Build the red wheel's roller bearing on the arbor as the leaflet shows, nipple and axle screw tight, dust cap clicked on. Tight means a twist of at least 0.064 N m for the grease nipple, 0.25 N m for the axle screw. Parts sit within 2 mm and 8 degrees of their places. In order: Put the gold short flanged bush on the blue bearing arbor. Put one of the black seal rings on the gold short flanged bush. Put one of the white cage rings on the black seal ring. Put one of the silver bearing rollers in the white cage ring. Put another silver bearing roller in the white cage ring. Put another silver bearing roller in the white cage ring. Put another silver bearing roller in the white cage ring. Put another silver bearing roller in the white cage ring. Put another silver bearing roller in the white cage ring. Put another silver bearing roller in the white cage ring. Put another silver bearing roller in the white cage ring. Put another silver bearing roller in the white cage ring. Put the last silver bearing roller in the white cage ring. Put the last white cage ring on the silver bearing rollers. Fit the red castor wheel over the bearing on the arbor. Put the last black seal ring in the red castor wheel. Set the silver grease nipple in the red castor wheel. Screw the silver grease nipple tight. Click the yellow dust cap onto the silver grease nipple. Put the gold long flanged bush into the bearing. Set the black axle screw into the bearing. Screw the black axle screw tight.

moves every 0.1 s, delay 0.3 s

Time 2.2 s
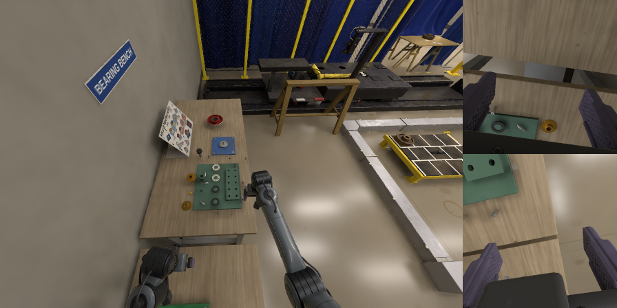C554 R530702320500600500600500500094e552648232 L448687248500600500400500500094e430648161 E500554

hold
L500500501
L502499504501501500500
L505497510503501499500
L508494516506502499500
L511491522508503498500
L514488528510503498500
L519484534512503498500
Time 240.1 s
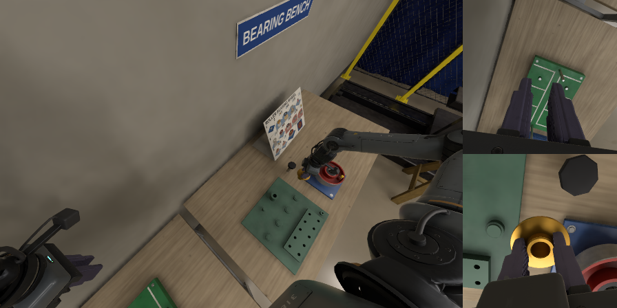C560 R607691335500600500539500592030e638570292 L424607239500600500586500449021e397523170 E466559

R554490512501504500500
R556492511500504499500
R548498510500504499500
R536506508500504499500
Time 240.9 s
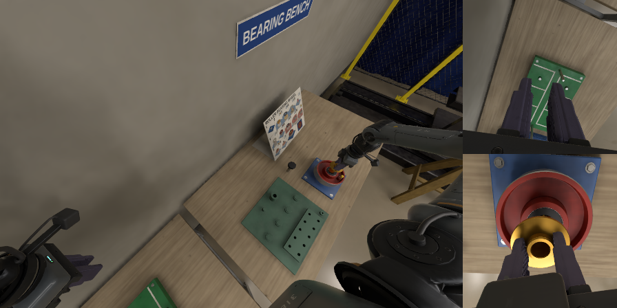C560 R645689342500600499548500587030e641567288 L424607239500600500586500449021e397523170 E466559

hold
hold
R501501500501500501500
R501504500
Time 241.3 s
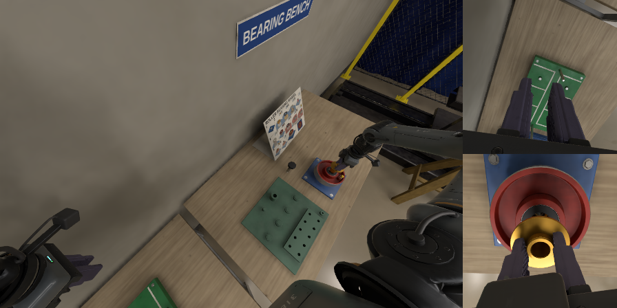C560 R645689343501600500548500587030e641567289 L424607239500600500586500449021e398523171 E466559

R501505500
R500506501
R500509501
R500513500
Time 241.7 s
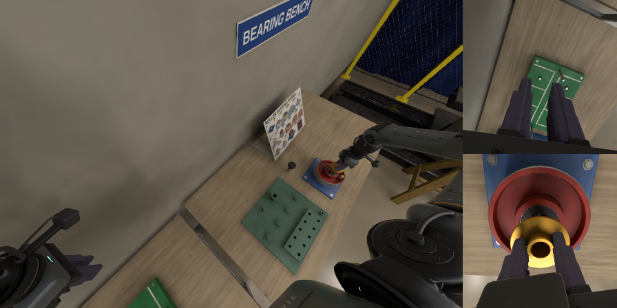C560 R646690342500600500548500587030e641567289 L424607239500600500586500449021e398522171 E466559

R500515499
R500515500
R500513500
R500510500
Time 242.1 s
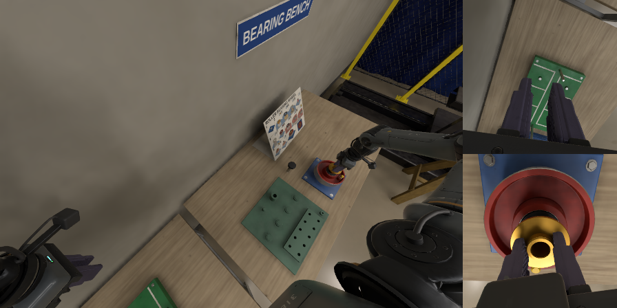C560 R646697342500600500548500587030e639571291 L424607239500600500586500449021e398523171 E466559

R501507500
R500506500
R500503500
hold
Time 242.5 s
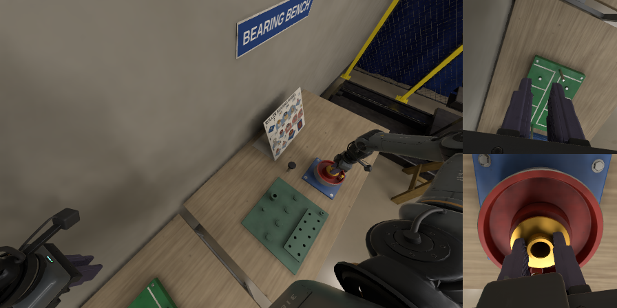C560 R646701342500600500548500587030e638574293 L424607239500600500586500449021e398523171 E466559

hold
R500501500500500500529
hold
hold
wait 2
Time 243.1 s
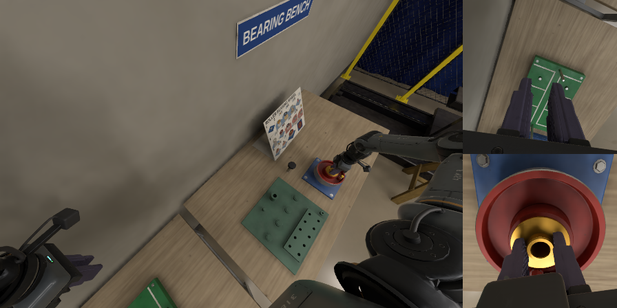C560 R645702342499600500548500587030e637575293 L424607239500600500586500449021e398523171 E466559

R500500500
R500494501500499500500
R499484501500496500500
R491479502500488499500
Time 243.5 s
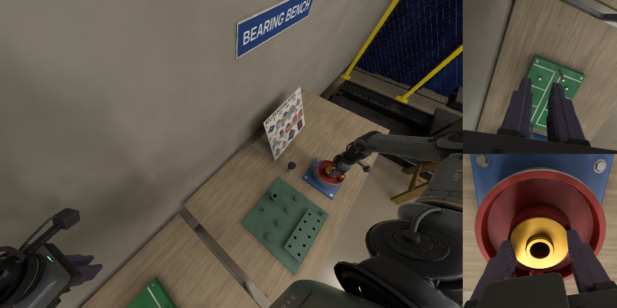C560 R645703342500600500548500587059e637575294 L424607239500600500586500449021e398523170 E466559

R479482503500477500500
R468488505500469500500
R463491506500467500500
R460494507500467500500
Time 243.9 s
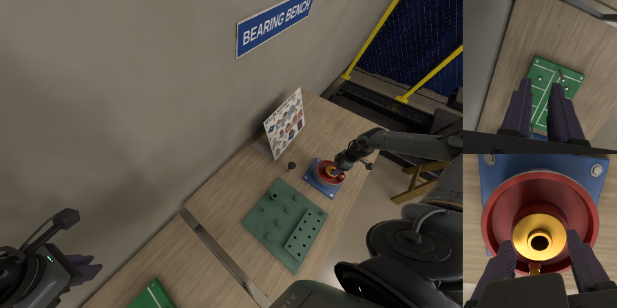C560 R641695343500600501531499595060e639570291 L424607239500600500586500449021e397523171 E466559

R459497507499468500500
R459499507499468500500
R458500507500467500500
R459501507500467500500
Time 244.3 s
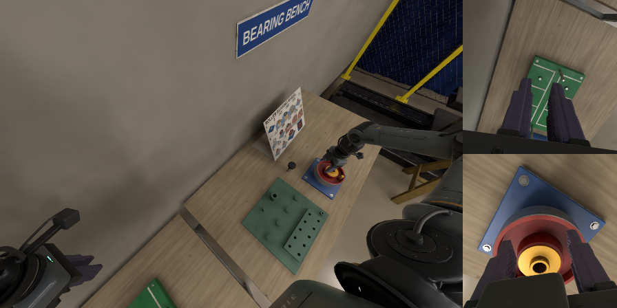C560 R624692346500600500481500598060e638571293 L424607239500600500586500449021e398523171 E466559

R459503507500468500500
R460504507500468500500
R462506506500467500500
R468508505500470500500e485511514
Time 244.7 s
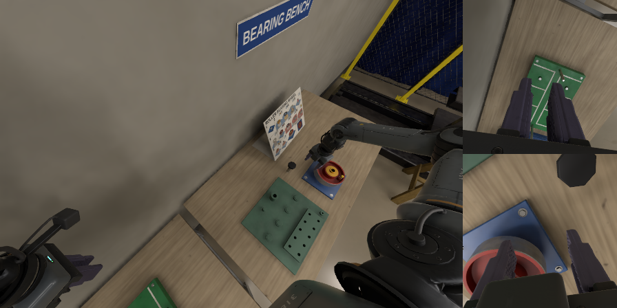C560 R606693349500600500436500577060e633577298 L424607239500600500586500449021e398522171 E466559

R478510503500475500500
R487507503500483500500
R496504500500492500500
hold
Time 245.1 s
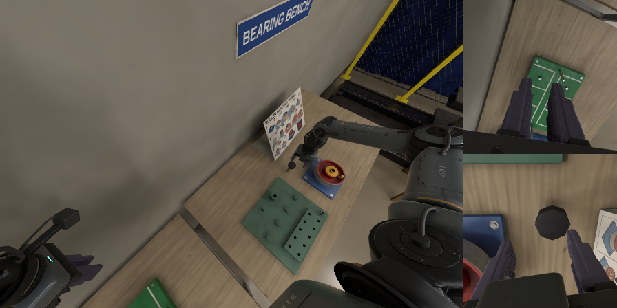C560 R592696351500600500409500541060e627582304 L424607239500600500586500449021e398523170 E466559

R501500500
hold
R500504500
R500510500
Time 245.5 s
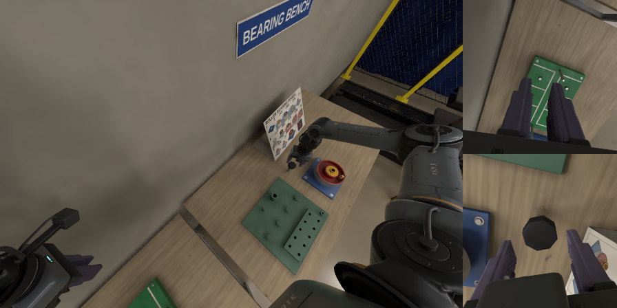C560 R591697351500600500406500534060e626583304 L424607239500600500586500449021e398522170 E466559

R499514500
R499515501
R500513500
R500510500
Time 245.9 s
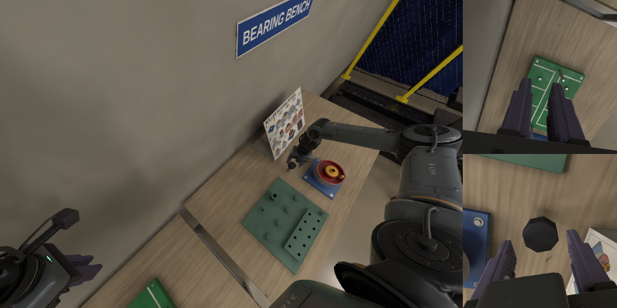C560 R590700352500600500406500534060e625585305 L424607239500600500586500449021e398522170 E466559

R500506500
R500503500
hold
hold
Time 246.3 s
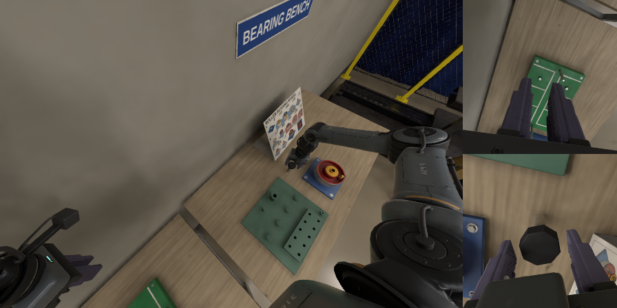C560 R590705352500600500406500534060e623587306 L424607239500600500586500449021e398522170 E466559

hold
R500499500500499500460
R500499500500499500460
R500500500500500500460
hold
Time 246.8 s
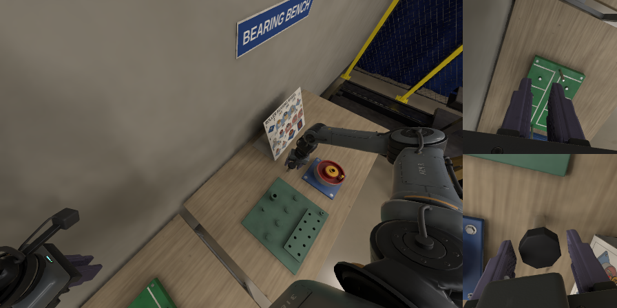C560 R590705352500600500406500534060e623587306 L424607239500600500586500449021e398522170 E466559

R500500500500500500460
R500500500500500500490
R500496500500500500490
R500488500500499500490
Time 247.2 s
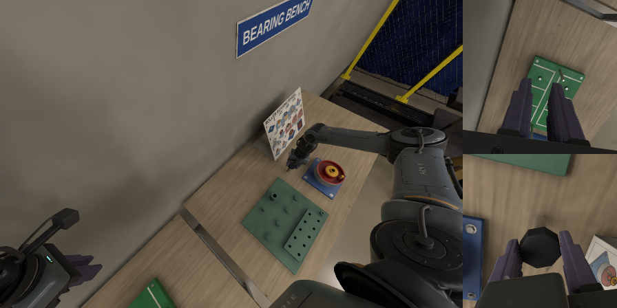C560 R590705352500600500406500533042e623587306 L424607239500600500586500449021e398522170 E466559

R508479500500494500500
R522471497500486500500
R535468494500481500500
R542470493500478500500
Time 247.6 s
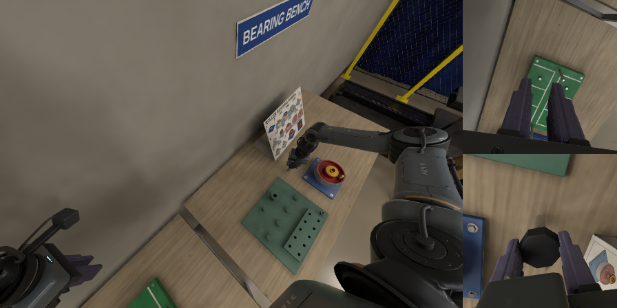C560 R591700352500600500404500530042e626584305 L424607239500600500586500449021e398522170 E466559

R545473493500478500500
R548474492499478500500
R549476491499477500500
R550478492500477500500
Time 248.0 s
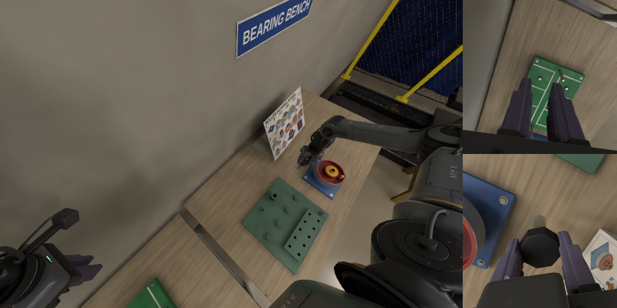C560 R606689349500600500400500502042e636573295 L424607239500600500586500449021e398522170 E466559

R550481491500477500500
R551483491500476500500
R544490493500477500500
R531502495500481500500
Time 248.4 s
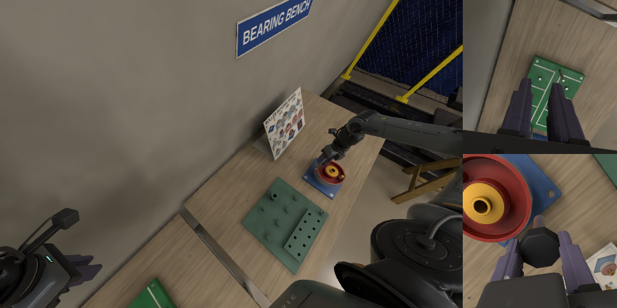C560 R631678345500600500407500464042e642564286 L424607239500600500586500449021e398522170 E466559

R517508497500488499500
R506505499
R502501500500499500500
R500499500
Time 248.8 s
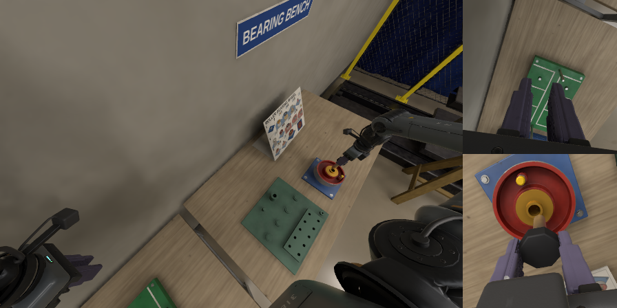C560 R645677342500600500420500439042e643561284 L424607239500600500586500449021e397522170 E466559

R500499500
R500501500
R500504500
R499505499
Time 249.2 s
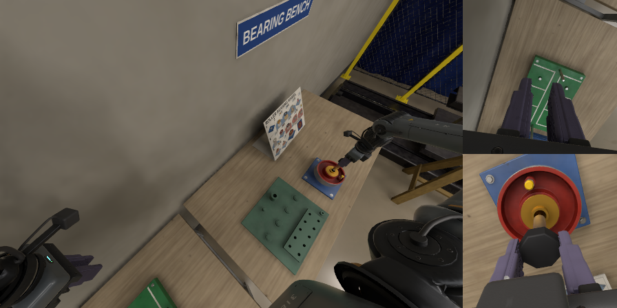C560 R646677342500600500421500439042e643561284 L424607239500600500586500449021e398522170 E466559

R499505500
R500509500
R500514500
R500516500
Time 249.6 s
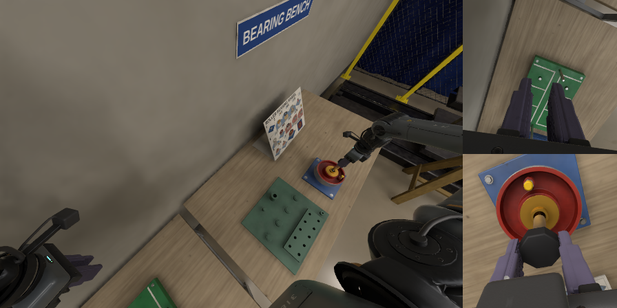C560 R645679342500600500421500439042e643562285 L424607239500600500586500449021e398522170 E466559

R500517500501500500500
R500517500
R500518500
R500515501
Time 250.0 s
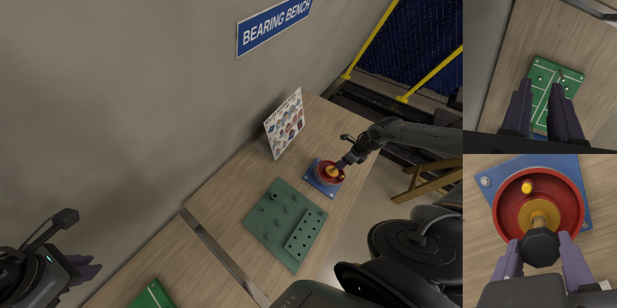C560 R645686342500600500421500439042e642565287 L424607239500600500586500449021e398522170 E466559

R500511500
R500508500
R500508500
R500506500
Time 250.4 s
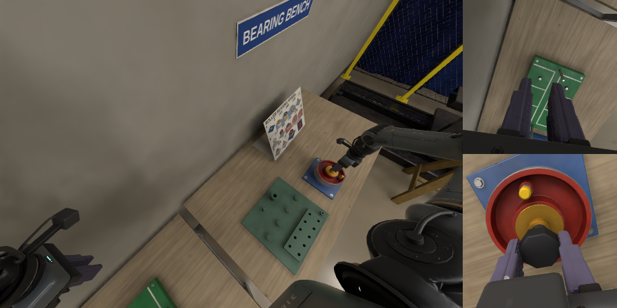C560 R645693342500600500421500439042e640569290 L424607239500600500586500449021e398522170 E466559

R500502500
hold
hold
R500501500500514500500
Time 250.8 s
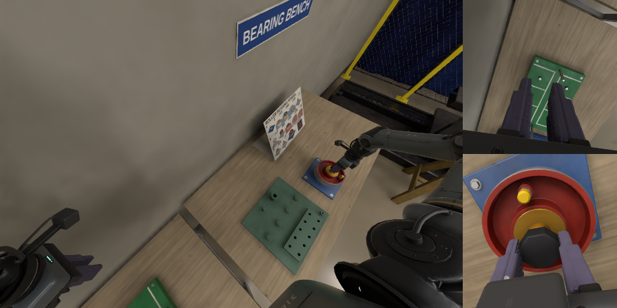C560 R645696342500600500421500439042e639570291 L424607239500600500586500449021e398522170 E466559

R500501500500530500500
R500501500500544500500
R500501500500553500500
R500501500500557500500
R500501500500558500500
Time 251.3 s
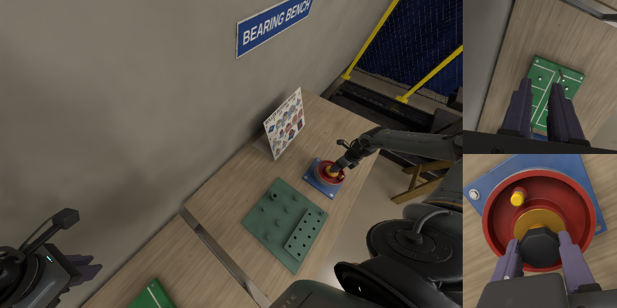C560 R645696342500600500406500465042e639570291 L424607239500600500586500449021e398522170 E466559

R500501500500558500500
R500501500500558500500
R500501500500557500500
R500501500500557500500
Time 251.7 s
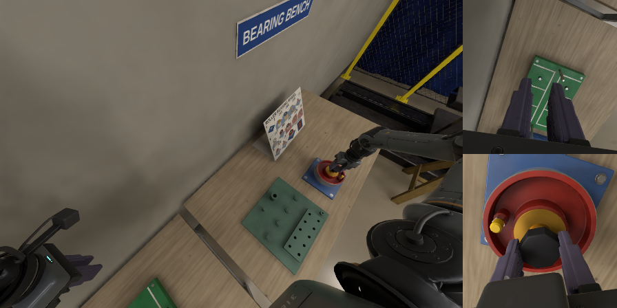C560 R645696342500600500412500548042e639570291 L424607239500600500586500449021e398522170 E466559

R500501500500558500500
R500501500500558500500
R500501500500558500500
R500501500500558500500
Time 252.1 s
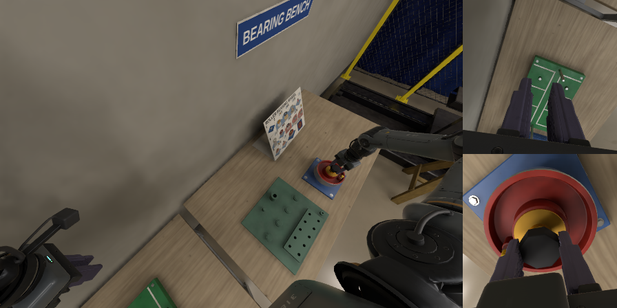C560 R645696342500600500480500598042e639571291 L424607239500600500586500449021e398522170 E466559

R500501500500558500500
R500501500500557500500
R499501500500557500500
R499501500500557500500e501504498 Le500499500
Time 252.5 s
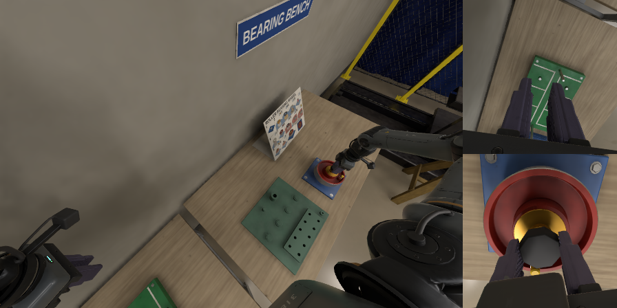C560 R645696342500600500563500578042e639571291 L424607239500600500586500449021e398522170 E466559

R499501500500557500500
R499501500500559500500
R500501500500549500500
R499501500500537500500
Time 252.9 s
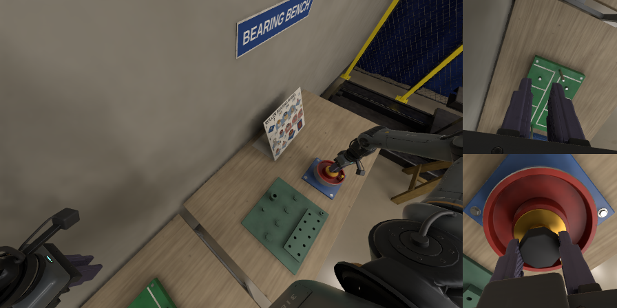C560 R645696342500600499600500492042e640572291 L424607239500600500586500449021e398522170 E466559

R499501500500520500500
R499501500500506500500
R499501500500501500500
hold
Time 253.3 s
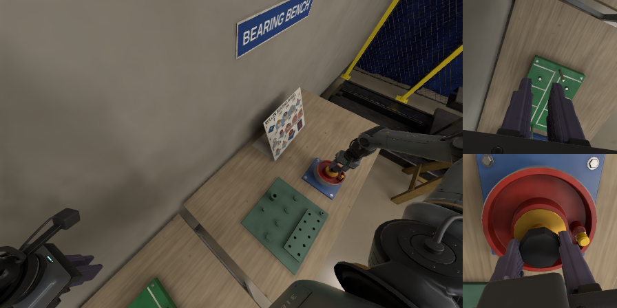C560 R645696342500600500580500440042e640572290 L424607239500600500586500449021e398522170 E466559

R500500500
hold
hold
hold
R499500500500500500514
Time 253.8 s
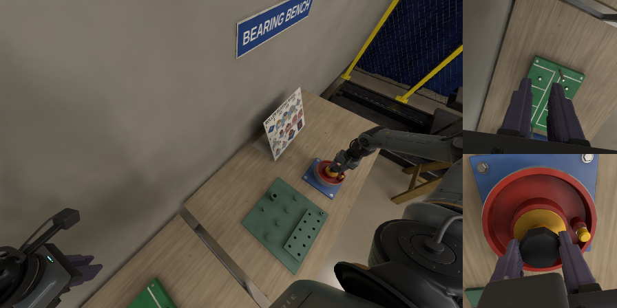C560 R645696342500600500580500439042e640572290 L424607239500600500586500449021e398522170 E466559

R499500500500500500512
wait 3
R501500500
R501500500500499500500
R500500500500488500500
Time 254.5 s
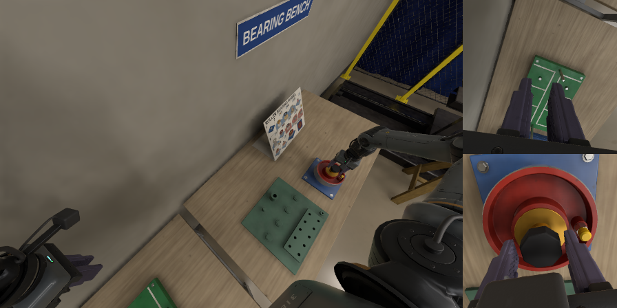C560 R645696342500600500580500439054e640572290 L424607239500600500586500449021e398522170 E466559

R500500500500475500500
R500501499500461500500
R500501499500451500500
R500500500500446500500
R500500500500445500500
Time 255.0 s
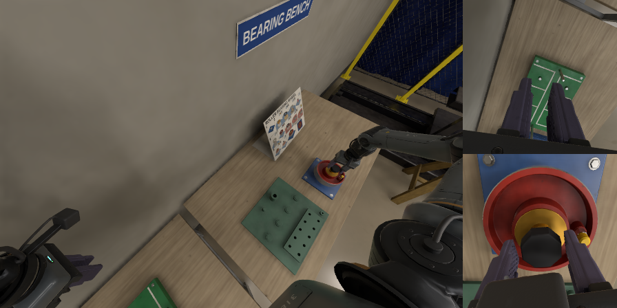C560 R645696342500600500596500472054e640572291 L424607239500600500586500449021e398522170 E466559

R500500500500445500500
R500500500500445500500
R500500500500445500500
R500500500500445500500
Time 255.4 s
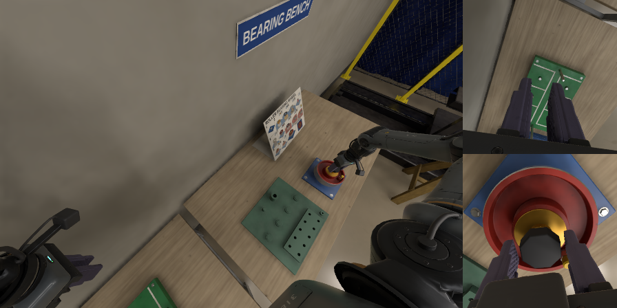C560 R645696342500600500591500542054e639572291 L424607239500600500586500449021e398522170 E466559

R500500500500445500500
R500500500501445500500
R500500500501445500500
R501499500500445500500
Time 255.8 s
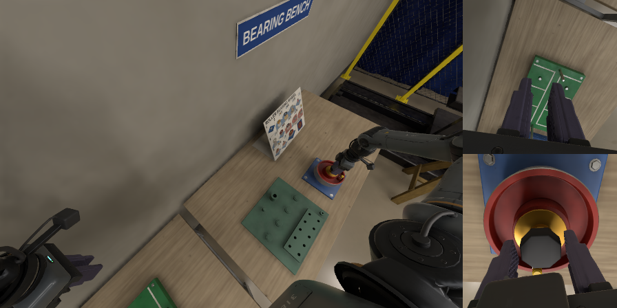C560 R645696342500600500519500598054e639571291 L424607239500600500586500449021e398522170 E466559

R501500500500445500500
R500500500500445500500
R500500499500445500500
R500500500500445500500
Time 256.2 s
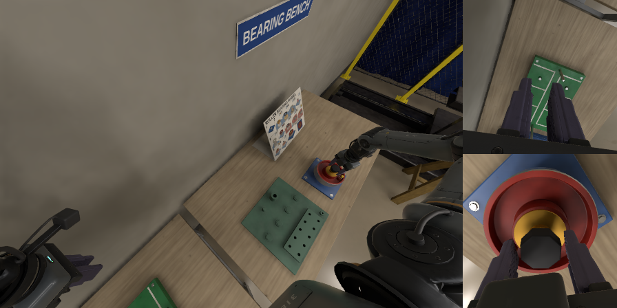C560 R645696342500600500447500585054e639571291 L424607239500600500586500449021e398522171 E466559

R501500500500446500500
R500500501500445500500
R500500501500445500500e501502498 Le500500500
R500500500500446500500
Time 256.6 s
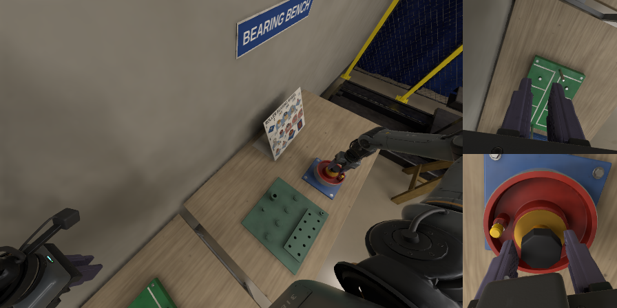C560 R646696342500600500400500508054e639570291 L424607239500600500586500449021e398522170 E466559

R499500500500452500500
R501500499500462500500
R500500500500478501500
R500500500500492500500
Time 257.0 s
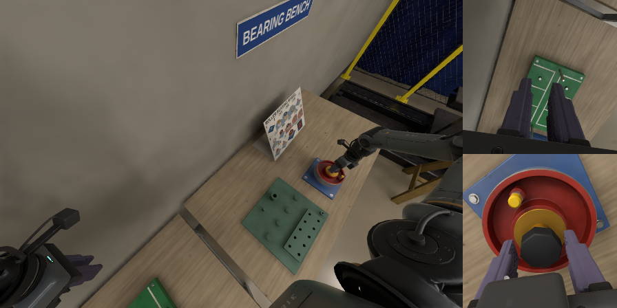C560 R646696342500600500425500434054e639571291 L424607239500600500586500449021e398522170 E466559

hold
R500500500
R501500500500500500460
R500500500500500500460
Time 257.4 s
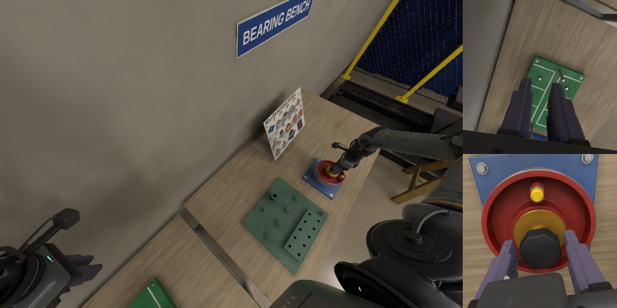C560 R645696342500600500440500420054e639571291 L424607239500600500586500449021e398522170 E466559

R500500500500500500460
R500500500500500500460
R500500500500500500490
R500500500500500500490
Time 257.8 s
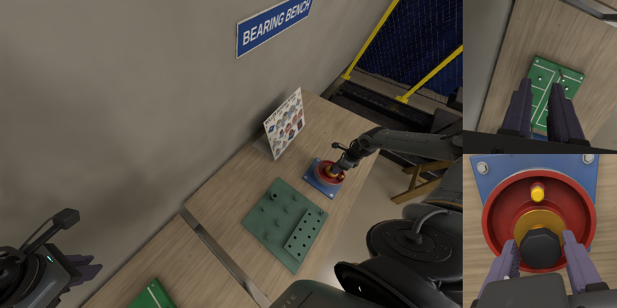C560 R645696342500600500440500420042e639571291 L424607239500600500586500449021e398522170 E466559

R500500500500501500490
R500500500500512500500
R500500500500526500500
R500500500500539500500
R500500500500549500500
R500500500500554500500
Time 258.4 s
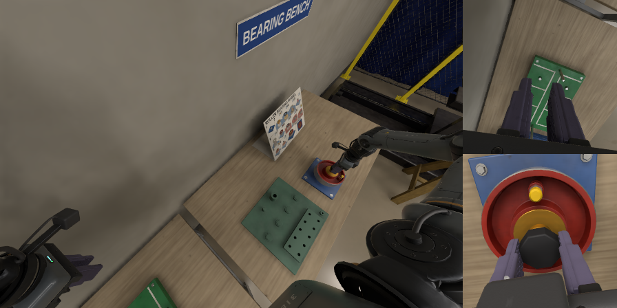C560 R645696342500600500426500433042e639571291 L424607239500600500586500449021e398522170 E466559

R500500500500555500500
R500500500500555500500
R500500500500555500500
R500500500500555500500
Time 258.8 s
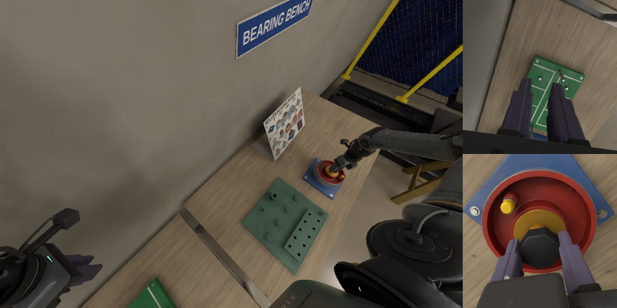C560 R645696342500600500400500506042e639571291 L424607239500600500586500449021e398522170 E466559

R500500500500555500500
R500500500500555500500
R500500500500555500500
R500500500500555500500
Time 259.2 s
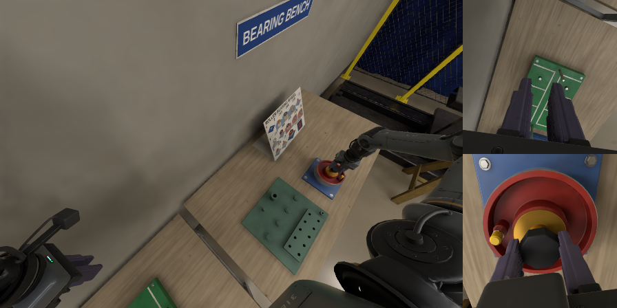C560 R645696342500600500430500571042e639571291 L424607239500600500586500449021e398522170 E466559

R500500500500555500500
R500500500500555500500
R500500499500555500500
R500500499500555500500
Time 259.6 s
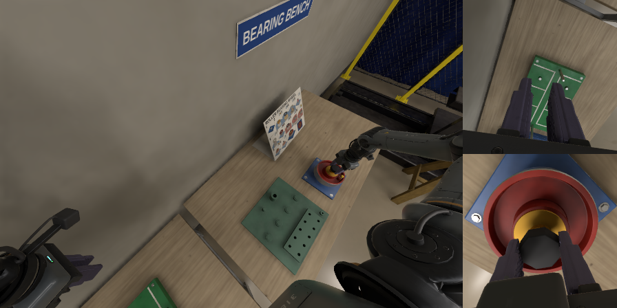C560 R645696342500600500516500599042e639571291 L424607239500600500586500449021e398522170 E466559

R500500500500555500500
R500500500500555500500
R500500500500556500500e502503498 Le500500500
R500500500500555500500
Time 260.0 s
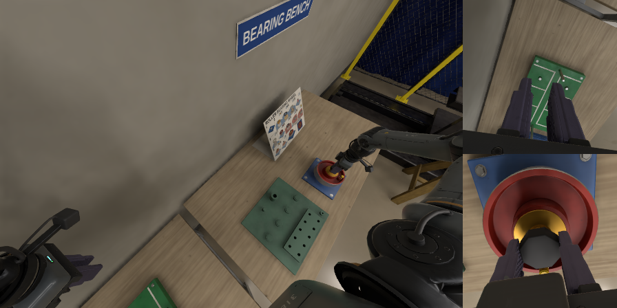C560 R645697342500600500578500562042e639571291 L424607239500600500586500449021e398522170 E466559

R500500500500555500500
R500500500500548500500
R500500500500538500500
R500500500500523500500
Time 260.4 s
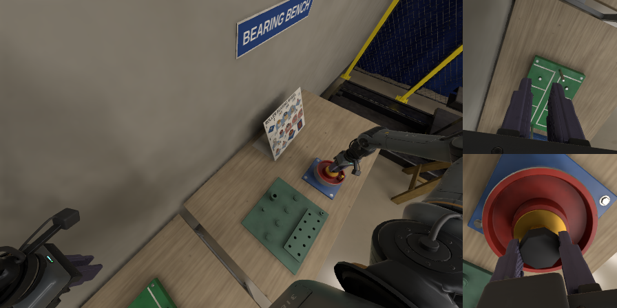C560 R645697342500600500596500473042e639572291 L424607239500600500586500449021e398522170 E466559

hold
hold
R500500500500500500514
R500500500500500500512
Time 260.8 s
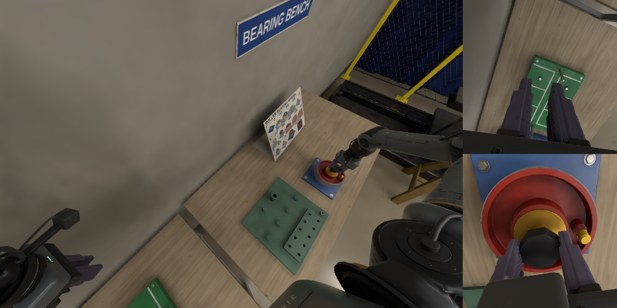C560 R645697342500600500580500440042e639572291 L424607239500600500586500449021e398522170 E466559

hold
hold
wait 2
R500500500500499500500
R500500500500489500500
